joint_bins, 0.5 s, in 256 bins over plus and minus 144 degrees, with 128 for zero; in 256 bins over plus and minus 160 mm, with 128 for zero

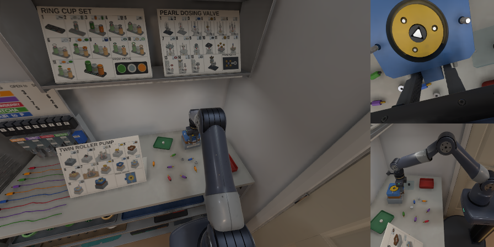R joints 6 60 55 0 66 -11, 650 -60 106, -1 -1 -100, 10 -100 0, 36. Torso joints 586. Base. Camera 26 136 774, 77 -16 -62, -20 -98 0

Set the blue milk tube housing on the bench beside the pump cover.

128 127 128 128 129 128 0 128 128 128 128
